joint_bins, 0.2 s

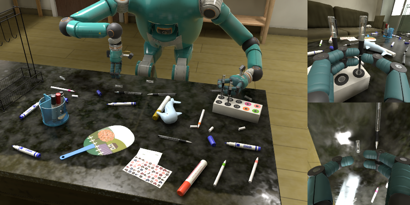R joints 97 67 -49 124 80 -100 72, 487 -167 517, -1 0 -100, 100 7 -1, 18, tips 0 -18 129, 12 17 130, -12 17 130. L joints 19 47 22 106 138 -38 0, 552 342 547, 77 -64 0, -64 -77 -1, 3, tips 0 13 129, 12 -7 130, -12 -7 130. Torso joints 104. Base. Camera 1755 290 1277, -81 -17 -57, -21 98 0

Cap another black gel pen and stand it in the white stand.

128 128 128 128 128 128 128 37 128 128 128 128 128 128 128 128 128 128 128 128 128 128 128 128 0 128 135 133 128 122 133 128 121 134 128 128 128 128
